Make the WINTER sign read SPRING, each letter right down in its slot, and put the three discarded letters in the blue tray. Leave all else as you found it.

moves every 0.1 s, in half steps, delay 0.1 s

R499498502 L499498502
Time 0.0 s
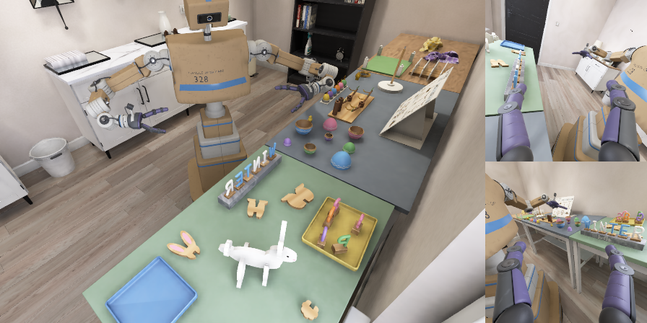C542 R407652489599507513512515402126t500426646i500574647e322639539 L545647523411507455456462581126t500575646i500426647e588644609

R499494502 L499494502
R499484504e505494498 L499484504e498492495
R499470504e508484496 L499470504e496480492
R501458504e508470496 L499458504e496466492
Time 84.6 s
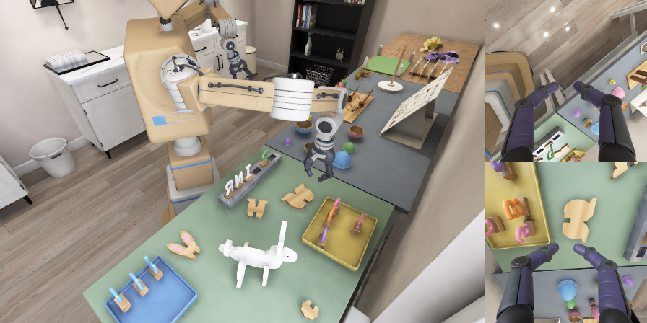C542 R564665406500600503430498571023t500480646i500520647e523570378 L498650565533594509589466529023t500520646i500480647e455564603

R569512419494504498500
R549522441494502500500
R527528468
R510522488e508534524
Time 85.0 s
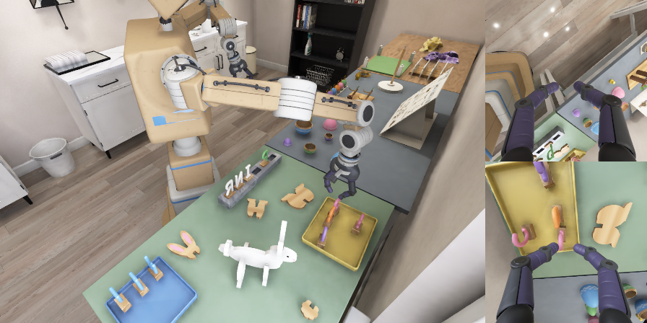C542 R575669393499600501431499573023t500480646i500520647e526575385 L499650565533594509589466529023t500520646i500480647e455564603

R502510496e504524512
Re502510508
R496498502
hold
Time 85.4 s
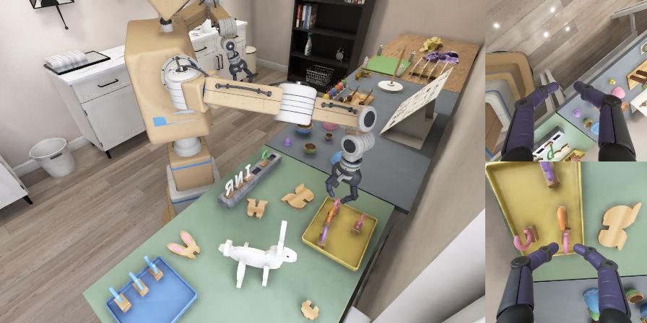C542 R576671392499600500431500572023t500480646i500520647e526578386 L498650565533594509589466529023t500520646i500480647e455564603

hold
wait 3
R494496504
hold
hold
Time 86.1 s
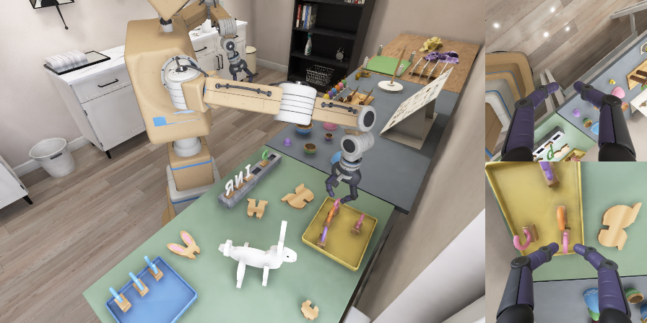C542 R576671393499600500431500572023t500480646i500520647e526578386 L498650565533594509589466529023t500520646i500480647e455564603

hold
R496506498500498498500
R496516498500496498500
R496528498
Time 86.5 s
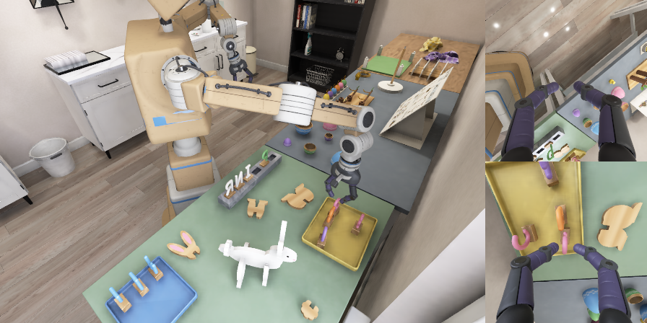C542 R576673393500600500430500572023t500480646i500520647e526579385 L498650565533594509589466529023t500520646i500480647e455564603

R496534500500498500500
R496530500
R496520500
hold
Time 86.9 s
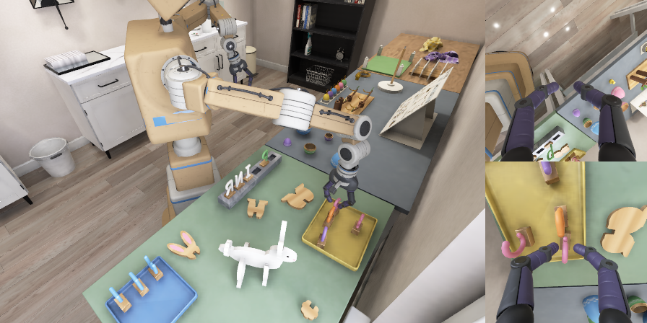C542 R576679392500600500429500571023t500480646i500520647e527583387 L499650565533594509589466529023t500520646i500480647e455564603

hold
R496496502
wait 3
Rt500505500i500495500
hold
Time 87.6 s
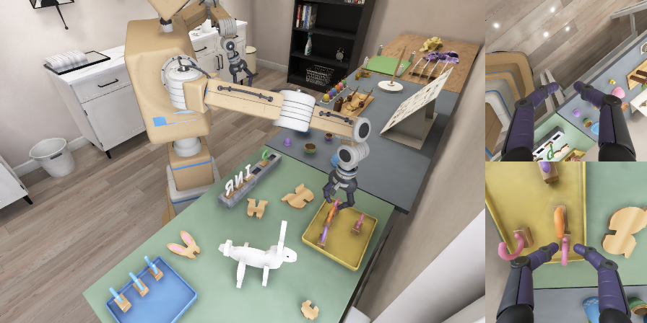C542 R576680393500600500429500571023t500480646i500520647e526584387 L498650565533594509589466529023t500520646i500480647e455564603

Rt500505500i500494500
Rt500505500i500494500
Rt500505500i500494500
Rt500505500i500494500
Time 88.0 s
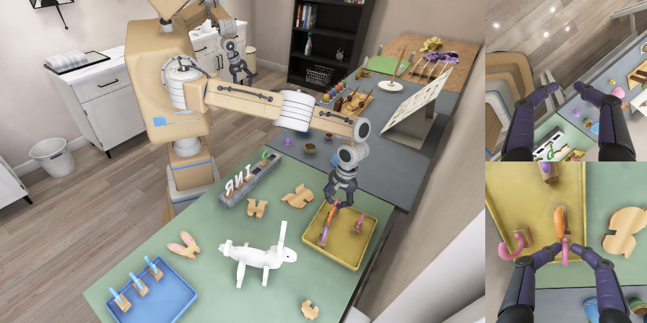C542 R576680393500600500429500571009t500487646i500513647e526584387 L498650565533594509589466529023t500520646i500480647e455564603

Rt500501499i500498499
Rt500504498i500493497
Rt500505497i500492496
Rt500506498i500492497
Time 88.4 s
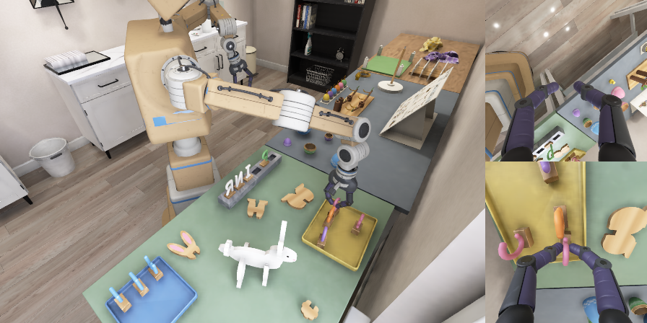C542 R576680392500600500429500571006t500488646i500511647e526584387 L498650565533594509589466529023t500520646i500480647e455564603

R496496500
hold
hold
R496482500
R496466500
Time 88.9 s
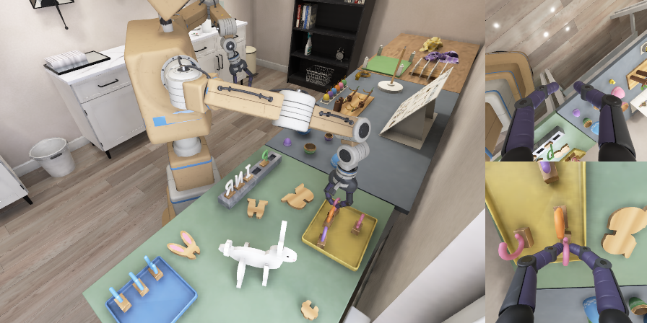C542 R576679392500600500429500571006t500489646i500511647e526583387 L499650565533594509589466529023t500520646i500480647e455564603

R496446500
R496428502
R496410502500498500500
R494398504500494500500
